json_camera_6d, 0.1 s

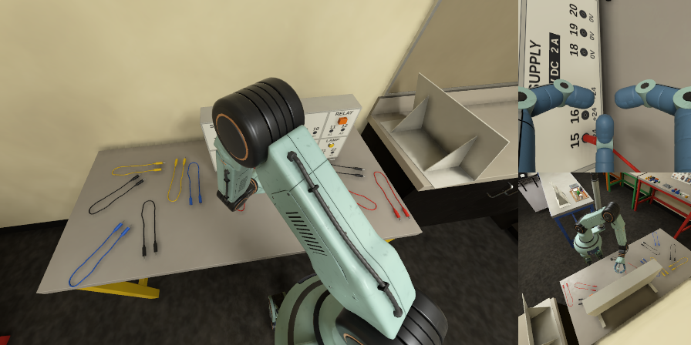R 49 7 798, 51 -25 82, -38 79 48, 23, tips 0 -19 132, 17 10 132, -17 10 132. Base. Head -9 54. Camera 762, 0 -58 -81
{"arm": {"position": [0.049, 0.007, 0.798], "rotation": [0.769, 0.560, -0.310, -0.384, 0.791, 0.477], "gripper": 0.023, "thumb": [0.000, -0.019, 0.132], "index": [0.017, 0.010, 0.132], "middle": [-0.017, 0.010, 0.132]}, "base": [0.000, 0.000, 0.000], "head": [-0.151, 0.949]}

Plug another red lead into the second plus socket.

{"arm": {"position": [0.080, 0.008, 0.792], "rotation": [0.518, 0.791, -0.325, -0.582, 0.605, 0.544], "gripper": 0.023, "thumb": [0.000, -0.019, 0.132], "index": [0.017, 0.010, 0.133], "middle": [-0.017, 0.010, 0.132]}, "base": [0.000, 0.000, 0.000], "head": [-0.148, 0.948]}
